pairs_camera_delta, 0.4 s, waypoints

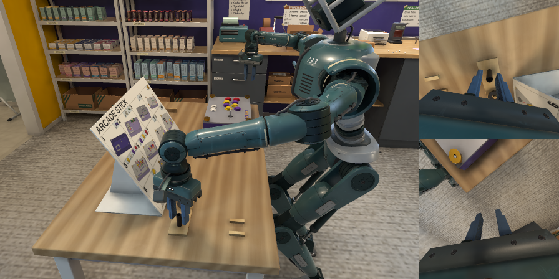R 208 -325 1504, 0 87 49, -88 -23 41, 29. L -78 197 738, 0 87 49, -86 -25 45, 29. Base. Camera 572, 0 -87 -49

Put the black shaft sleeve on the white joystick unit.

R: position x=+0 y=+0 z=+0 | L: grip=-29 | base forward=+0 left=+0 turn_left=+0.0
